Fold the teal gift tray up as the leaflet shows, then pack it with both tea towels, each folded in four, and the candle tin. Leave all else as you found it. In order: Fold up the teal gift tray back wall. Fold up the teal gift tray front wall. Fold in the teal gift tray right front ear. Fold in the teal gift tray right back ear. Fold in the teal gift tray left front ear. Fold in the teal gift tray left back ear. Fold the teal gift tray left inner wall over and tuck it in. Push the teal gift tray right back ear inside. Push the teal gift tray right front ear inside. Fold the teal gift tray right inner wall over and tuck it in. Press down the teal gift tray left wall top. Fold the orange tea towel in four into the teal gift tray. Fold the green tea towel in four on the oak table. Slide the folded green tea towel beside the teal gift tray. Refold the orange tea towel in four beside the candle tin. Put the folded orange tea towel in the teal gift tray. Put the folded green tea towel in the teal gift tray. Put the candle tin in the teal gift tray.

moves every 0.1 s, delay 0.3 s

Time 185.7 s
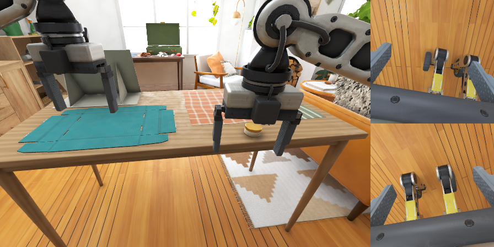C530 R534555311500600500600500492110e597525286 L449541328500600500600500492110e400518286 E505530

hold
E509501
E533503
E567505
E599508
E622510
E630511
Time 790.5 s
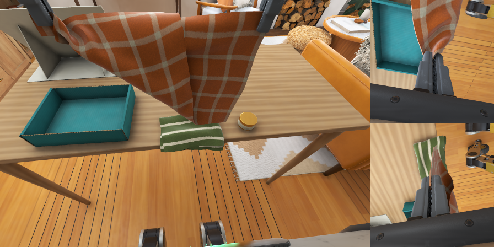C552 R537534326493600498514499401002e599507295 L451527314498600501506501400002e404480261 E494553

R502498498501500498500 L502506500
hold
R500500500 L500500500500499500500
hold
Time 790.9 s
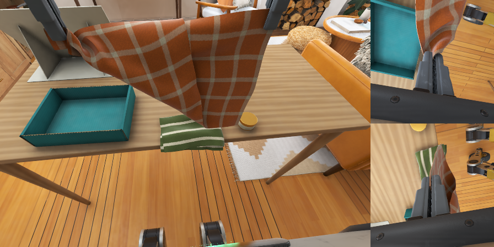C552 R540532325500600500513500401002e599503293 L453532314500600500512500401002e404481262 E494553

hold
hold
hold
hold
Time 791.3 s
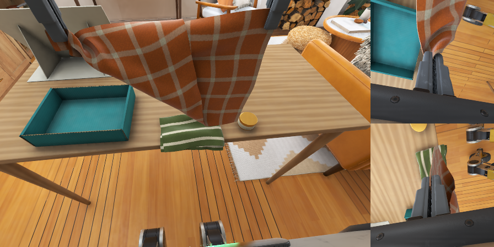C552 R540532325500600500513500401002e599503293 L453532314500600500513500401002e404481262 E494553

hold
hold
hold
hold
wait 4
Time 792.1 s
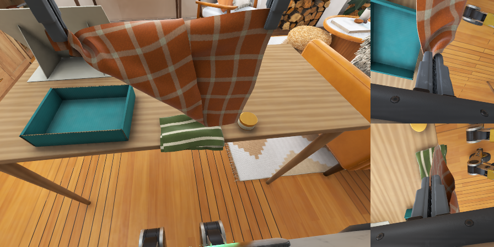C552 R540532325500600500513500401002e599503293 L453532314500600500513500401002e404481262 E494553

hold
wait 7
R499499501500500502500 L499492499500502500500
R498498502499500504500e501497498 L498485499500505501500
R497500503499500505500e502496497 L497482498501506502500
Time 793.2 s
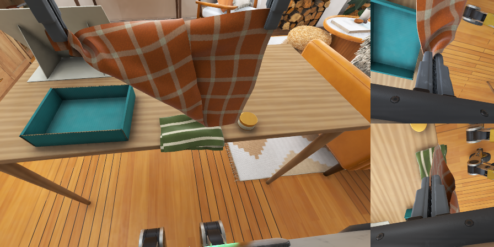C552 R540532325500600500513500401002e599503293 L453532314500600500513500401002e404481262 E494553

R495503504499500506500 L498484498501507502500
R494506504498500507500 L497484499501508502500
R494507504498500507500 L497484499501508502500
R493508504499500508500 L498483498501509502500
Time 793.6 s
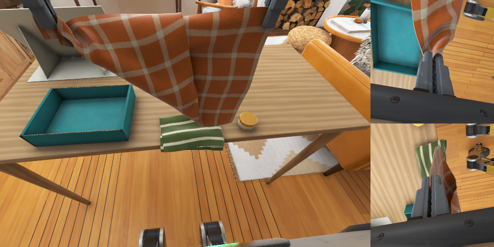C552 R538532326494600499513500401002e600502292 L452526313498600501506501400002e404480261 E494553

R492509504499499509500 L498482498501510502500
R490510504498499509500 L499482498501511502500
R489511505498499510500 L499482498501511502500
R488511505498500510500e504509500 L499481498501511503500e506493496
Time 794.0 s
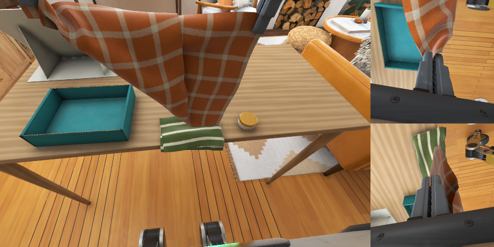C552 R535536328483598496514499401002e601506292 L451519313496600503492502400002e405479260 E494553

R488512504498500510500 L500480498501512503500
R487512504498499511500 L502480498501513503500
R485512505498499512500 L502481499502513503500
R484513505498500512500 L503480499502513503500
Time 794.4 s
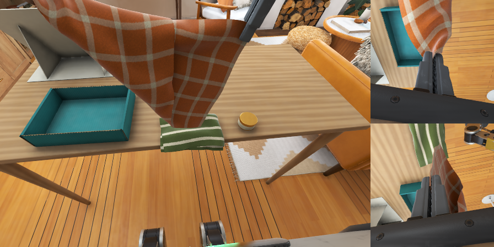C552 R530540330469595493515498401002e603510293 L451511312493600505476503403002e406477259 E494553

R483513504498500512500 L504480499501514503500
R481513504497499512500 L504481499501514503500
R480513504497499512500 L505481500502514503500e509493498
R479512504498499512500 L505481500502514503500e510493497
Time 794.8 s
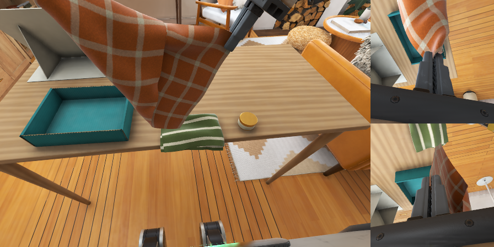C552 R524546331453588490517497401002e604516293 L452502311490599509457504410002e409474259 E494553

R479511504498500513500 L507482499501514503500e510494499
R477511503497500513500 L508484500501515503500
R476510503497499513500 L508485501502515503500
R475509502498499513500 L508485501502515503500
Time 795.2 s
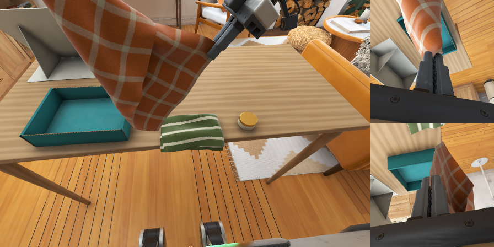C552 R515551333438577486519497402002e603522295 L454494311488598514438504421002e413472259 E494553

R475509503498499513500 L509486501502515503500e511495500
R475508502497499513500 L511487502502514503500e512494498
R475507502497500513500 L511488502502514503500e512494499
R474506502498500512500 L511489502501514503500e510495500
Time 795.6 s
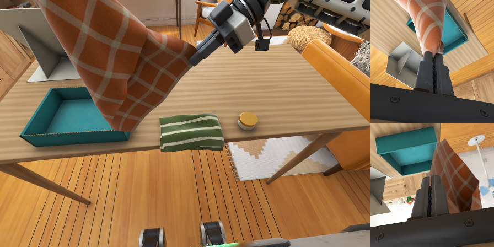C552 R504555334425563482521497402002e601530298 L458487311487597519422502437002e417470260 E494553

R473506501498499512500 L511490502501514503500e510496501
R474504501497499512500 L511491503502514503500e509498501
R475503500497500512500 L512493503502514503500
R475502500498500512500 L511493503502514503500
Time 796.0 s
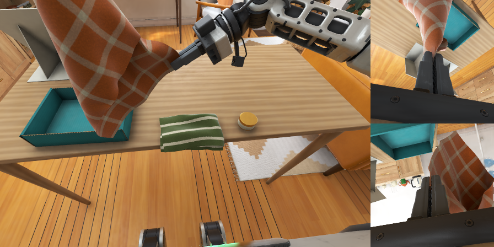C552 R493559335414547479523497403002e596539300 L463482312487596524411499455002e422468259 E494553

R475502500498499512500 L511494503502513503500
R475500500498499511500 L511496503501513502500
R476500500498500511500 L511497503501513502500
R478499500498500510500 L510497503501512502500
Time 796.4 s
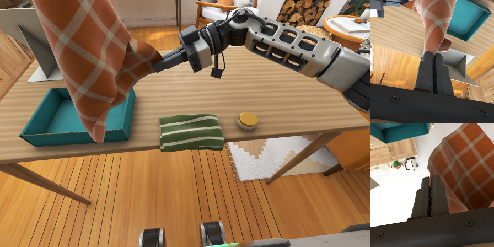C552 R482560335408530476524498403002e589547302 L468478313488595529403496475002e426466260 E494553

R479499499498499510500 L510497503501511502500
R479498499498499509500 L510498503501510502500
R480498499498500509500 L509499503502510502500e505498499
R482498499498500508500 L508500503502510502500e503498499
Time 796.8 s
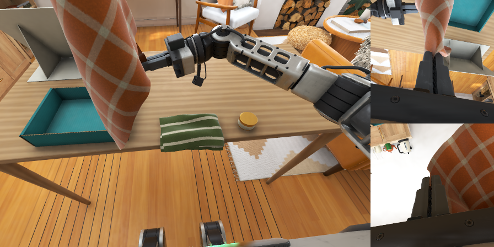C552 R472559335404514474526498403002e580555303 L472477315491594532401493493002e429467262 E494553

R484497499498500508500 L507500503501509502500
R485497499499499507500 L507501503501508502500
R486498499499500506500 L506501503501507501500
R488497498499500505500 L505501502501507501500
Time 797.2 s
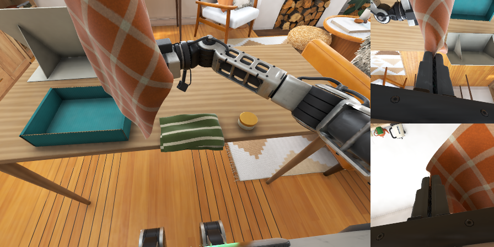C552 R463558335404501473527499404002e572562302 L476477316493593536401490508002e431466262 E494553

R490497499499500505500 L505501502500506501500
R494498500 L503501501500503501500
hold
hold
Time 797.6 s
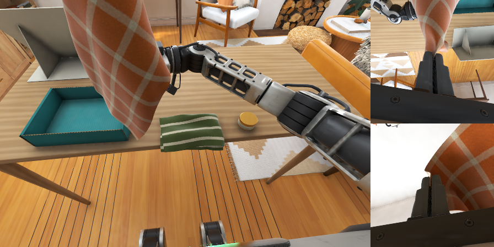C552 R458557334404492473527500404002e565565302 L479477317495593538402487518002e432467263 E494553

L500499500
hold
hold
hold
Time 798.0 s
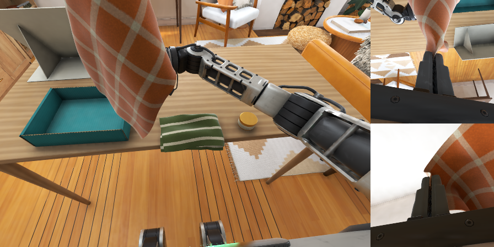C552 R457557334404490473527500404002e563566301 L479477317495593538403487519002e432467264 E494553

hold
hold
hold
hold
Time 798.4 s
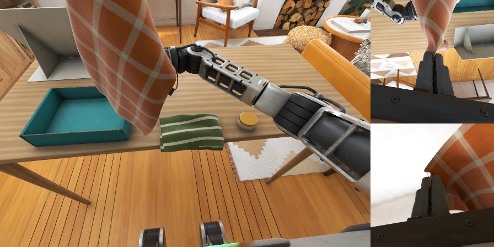C552 R457557334404490473527500404002e563566301 L479477317495593538403487519002e432467264 E494553

hold
hold
hold
hold
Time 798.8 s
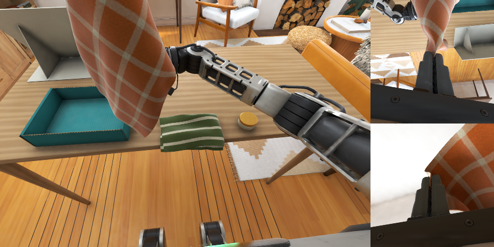C552 R457557334404490473527500404002e563566301 L479477317495593538403487519002e432467264 E494553

hold
hold
hold
hold
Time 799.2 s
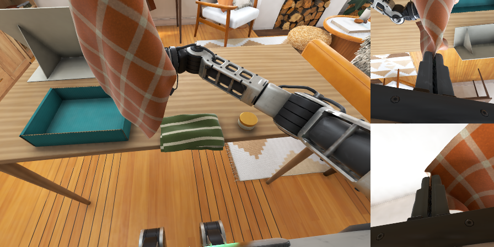C552 R457557334404490473527500404002e563566301 L479477317495593538403487519002e432467264 E494553

hold
hold
hold
hold
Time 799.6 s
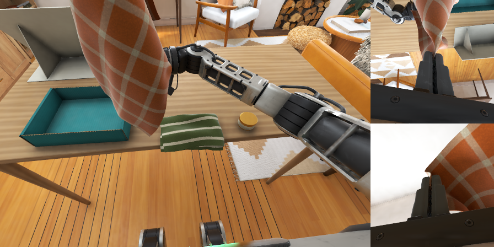C552 R457557334404490473527500404002e563566301 L479477317495593538403487519002e432467264 E494553

hold
hold
hold
hold
